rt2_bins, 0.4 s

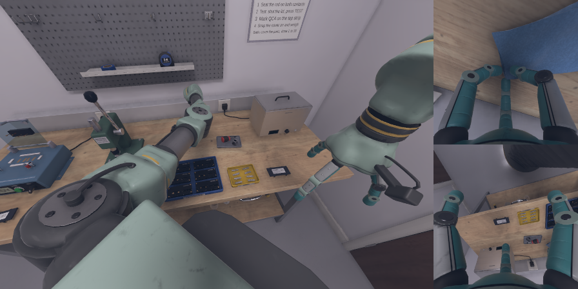R 378 -63 297, 0 0 -100, 0 100 0, 142, tips 0 -82 147, 71 41 147, -71 41 147. L 623 527 26, 17 3 -99, -98 -9 -17, 17, tips 0 17 146, 14 -8 146, -14 -8 146. Camera 94 47 594, 57 39 -72, 56 -83 0

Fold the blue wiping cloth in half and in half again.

0 128 128 128 128 128 128 0 128 128 128 128 128 128 128 128 128 126 127 133 128 128 128 211 128 130 128 130 128 128 126 127 128
